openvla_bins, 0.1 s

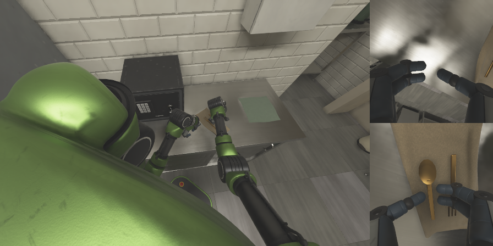R 221 -16 895, -4 54 84, -82 46 -33, 17, tips 0 -18 129, 12 16 131, -12 17 131. L 36 59 765, 0 51 86, 81 -50 30, 18, tips 0 18 129, 12 -17 131, -12 -17 131. Camera 1670, 0 -51 -86

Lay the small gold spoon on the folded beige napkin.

128 125 122 128 128 128 35 128 128 128 128 128 128 128 128 128 128 128 128 128 128 128 36 128 128 128 128 128 128 128 128 128
